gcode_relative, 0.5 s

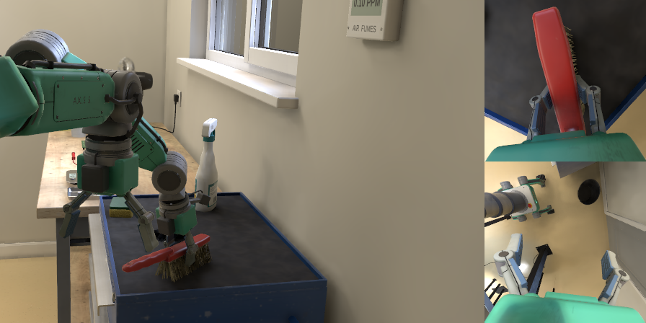R 450 -121 1184, 0 0 -100, 91 -42 0, 116. L 590 275 989, 17 20 -97, 75 -66 0, 26. Base. Camera 499 -927 1506, 17 96 -23, 99 -16 6

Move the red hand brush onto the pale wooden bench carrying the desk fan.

T2 G91 G1 X-15.7 Y2.9 Z59.2 A0.1 B-0.1 C-4.0 S0.0
